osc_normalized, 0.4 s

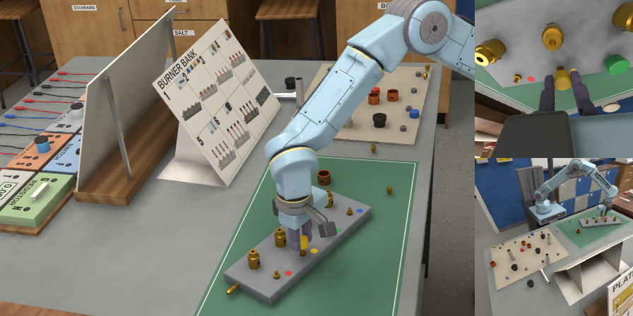R 528 372 60, 0 0 -100, -43 -90 0, 24. Base. Camera 261 1320 860, 31 -80 -52, -95 -30 -11

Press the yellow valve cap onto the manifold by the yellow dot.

[0.000, 0.010, -0.038, 0.000, 0.000, 0.000, 0.60, 0.000, 0.000, 0.000]
